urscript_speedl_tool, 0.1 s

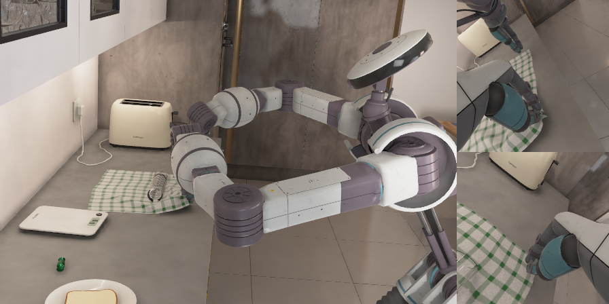R -88 666 2053, 0 100 3, -8 -3 100, 0, tips 21 52 153, 30 66 155, 6 65 154. L -77 667 1767, 0 100 3, 7 3 -100, 0, tips 22 -49 152, 32 -66 155, 6 -61 152. Camera 726, 2 28 96, 100 -7 0

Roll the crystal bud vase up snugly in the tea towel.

speedl(in_tool([0.000, 0.000, 0.000, 0.00, 0.00, 0.00]), a=5) # right
rq_move(255) # right
set_thumb([0.022, 0.114, -0.064]) # right
set_index([-0.009, -0.076, -0.043]) # right
set_middle([0.010, -0.038, -0.018]) # right
speedl(in_tool([0.000, 0.000, 0.000, 0.00, 0.00, 0.00]), a=5) # left
rq_move(255) # left
set_thumb([0.000, 0.000, 0.000]) # left
set_index([0.000, 0.000, 0.000]) # left
set_middle([0.000, 0.000, 0.000]) # left
